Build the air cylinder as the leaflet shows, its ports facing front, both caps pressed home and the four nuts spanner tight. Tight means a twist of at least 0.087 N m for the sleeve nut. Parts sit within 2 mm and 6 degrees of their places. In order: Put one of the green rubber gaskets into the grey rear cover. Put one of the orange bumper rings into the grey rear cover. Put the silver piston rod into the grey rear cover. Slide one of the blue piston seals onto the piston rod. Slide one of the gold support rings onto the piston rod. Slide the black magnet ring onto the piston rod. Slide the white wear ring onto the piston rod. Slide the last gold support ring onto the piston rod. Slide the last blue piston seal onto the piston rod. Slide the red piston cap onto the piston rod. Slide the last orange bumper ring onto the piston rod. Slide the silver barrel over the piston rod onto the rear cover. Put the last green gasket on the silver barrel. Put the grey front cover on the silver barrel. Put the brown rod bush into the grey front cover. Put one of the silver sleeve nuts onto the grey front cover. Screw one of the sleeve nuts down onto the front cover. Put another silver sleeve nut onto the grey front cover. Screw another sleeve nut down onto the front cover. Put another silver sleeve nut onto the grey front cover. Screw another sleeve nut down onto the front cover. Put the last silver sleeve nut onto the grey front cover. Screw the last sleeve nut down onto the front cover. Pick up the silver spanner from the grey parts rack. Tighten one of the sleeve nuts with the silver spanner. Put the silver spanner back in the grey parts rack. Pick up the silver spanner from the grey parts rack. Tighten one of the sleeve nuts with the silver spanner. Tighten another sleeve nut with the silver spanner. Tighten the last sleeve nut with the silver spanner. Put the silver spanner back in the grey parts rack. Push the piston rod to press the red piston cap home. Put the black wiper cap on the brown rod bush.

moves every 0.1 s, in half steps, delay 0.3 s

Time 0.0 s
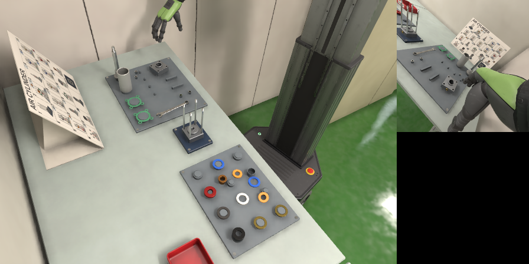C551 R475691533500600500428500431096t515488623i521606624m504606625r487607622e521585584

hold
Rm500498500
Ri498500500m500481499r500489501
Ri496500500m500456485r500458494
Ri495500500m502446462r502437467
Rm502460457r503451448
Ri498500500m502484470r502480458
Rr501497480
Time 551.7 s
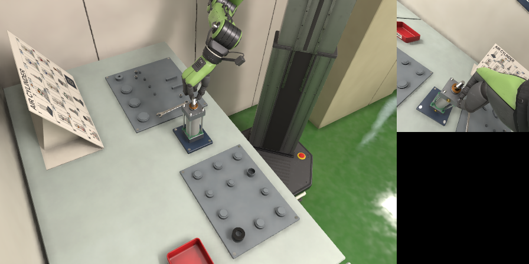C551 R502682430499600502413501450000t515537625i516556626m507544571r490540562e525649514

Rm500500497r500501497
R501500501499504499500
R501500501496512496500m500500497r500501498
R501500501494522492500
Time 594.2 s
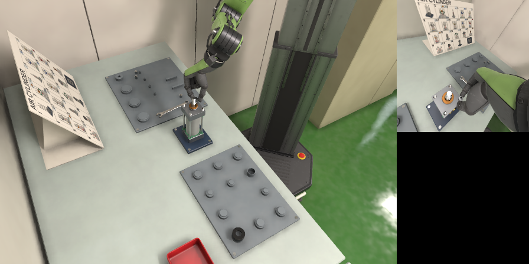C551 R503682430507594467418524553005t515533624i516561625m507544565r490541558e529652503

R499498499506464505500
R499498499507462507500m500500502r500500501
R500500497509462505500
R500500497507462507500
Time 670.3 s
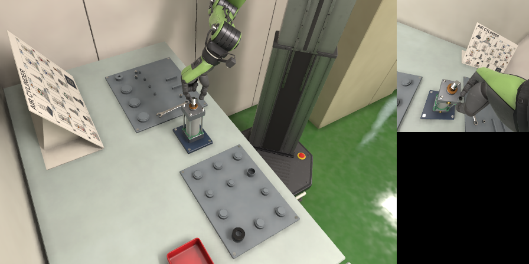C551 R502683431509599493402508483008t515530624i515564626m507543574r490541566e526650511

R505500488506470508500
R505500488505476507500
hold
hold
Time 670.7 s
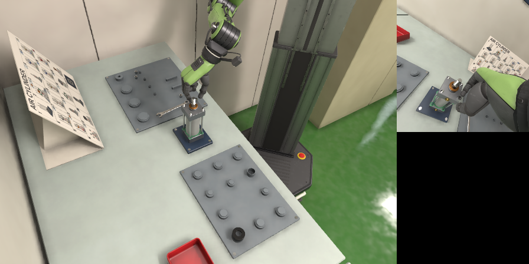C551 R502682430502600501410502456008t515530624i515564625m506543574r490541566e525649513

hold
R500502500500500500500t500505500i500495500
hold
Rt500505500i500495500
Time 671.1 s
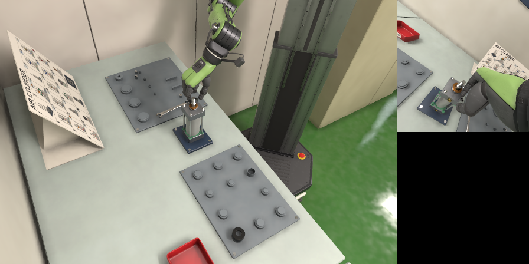C551 R502682430500600503413502452008t515530624i515564625m506543574r490541566e525649513

Rt501504499i501496499r500500499
Rt501508497i501492497m500500497r500500497
Rt501513496i502488496
R501502501499504499500t500500501i500501501m500500501r500500501
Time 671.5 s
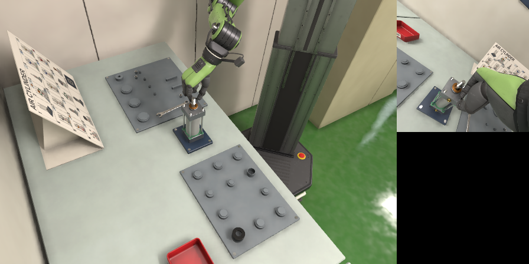C551 R502682430500600503413502451001t515535624i516558626m506543574r490541566e525649513

R500510503498512496500t500499500i500501500m500500501
R496516502497522492500t501502500i501497499m500500498r500500499
R496514502494530489500t501506498i501493498r500500497
R497512503492536488500t501507498i501492498m500500497
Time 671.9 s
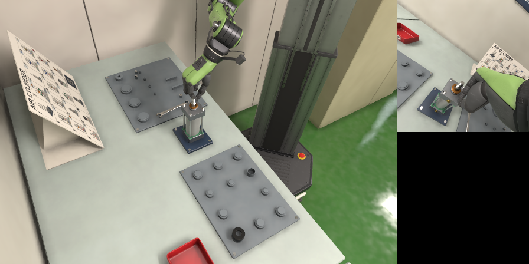C551 R503681430501600501412501453000t515540623i517554625m507544573r490541565e525649513

R499514504492538488500t500495502i499505502m500499503r500500503
R496516504492538488500t500499501i500501500m500499502r500500502
R495518503494538489500t500496502i499504501m499499503r500500503
R497516503494540489500
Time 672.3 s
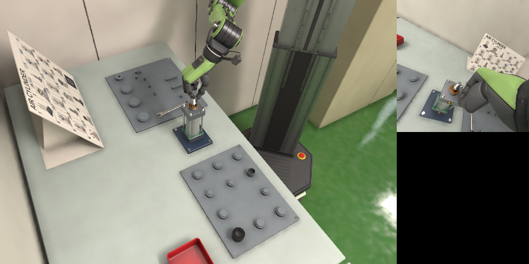C551 R503681430507600493403506476000t515541623i517553624m507544572r490540563e525650511

R500514503494540489500
R500512503492540490500t500499500
R500508503491540492500m500500499
R502504504491538492500
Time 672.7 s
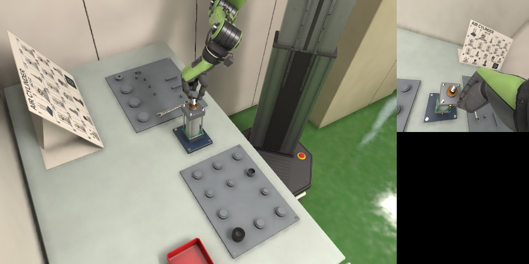C551 R503682430512598485401512502001t515536625i516559626m506544575r490540566e526651508

R502504504493538493500
R503506503493540493500
R503506500493540493500
R501504499494534495500
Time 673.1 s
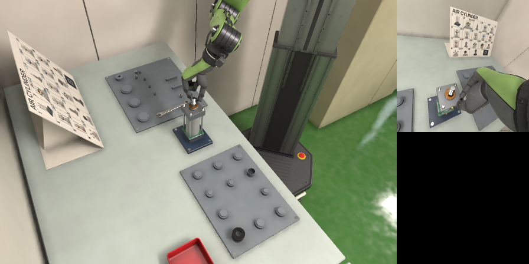C551 R502682430512596476405518525001t515535625i516559626m506544575r490540566e527651507

R501504499496528496500
R501504496497520497500t500495500i499506500
Ri499505500
hold
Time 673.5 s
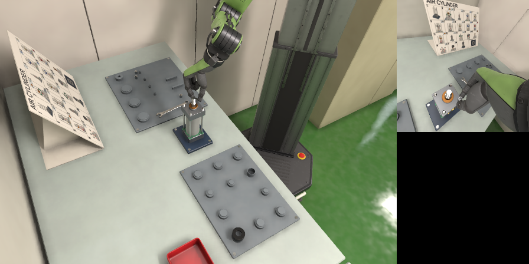C551 R503683431508595469417523550001t515535625i516559626m506544575r490540566e529652503

hold
hold
hold
hold
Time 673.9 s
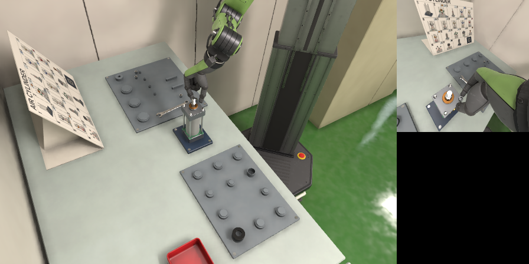C551 R503683430507594468419524553008t515530624i515563626m506544574r490540566e529653502

hold
R500500500501490501500
R500500500503482503500
R499498499504472504500
R499498499506464505500
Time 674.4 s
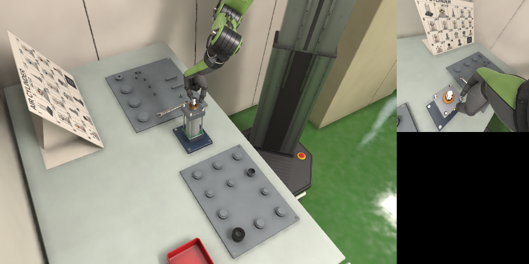C551 R503683430508595468418524551008t515530624i515564626m506544574r490540566e529652503

R499500499507462507500
R500500497509462505500
R500500497507462507500
R498498496507460507500
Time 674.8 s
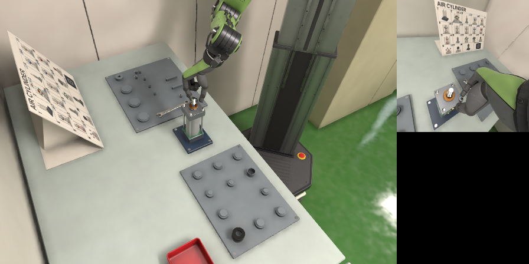C551 R503683430511596475407519532008t515530624i515564626m506544574r490540566e528652506

R500500494509462508500
R501500496509462508500
R503500497508462510500
R501500496508462510500
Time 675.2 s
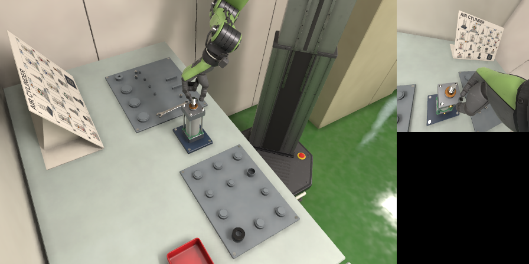C551 R502683430512598484401513506008t515530624i515564626m506544574r490540566e526651508

R501500493509462508500
R502500491510462509500
R502500491509462511500
R504500490508464510500
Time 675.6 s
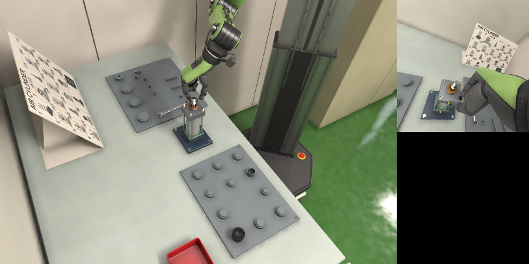C551 R502683431509599494402507479008t515530624i515564626m506544574r490540566e526650512

R505500488506470508500
R507502490505478507500
R505504491503486503500
hold
